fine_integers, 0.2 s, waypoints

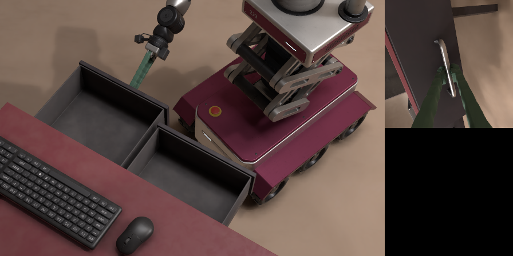R 544 -189 574, 86 28 -42, -40 -13 -91, 5. Camera 1134 773 2198, -34 -38 -86, -77 64 2
54353,-18918,57369,-17004,12288,-7879,501

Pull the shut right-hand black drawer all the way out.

53674,-18965,57293,-17019,12290,-7870,0
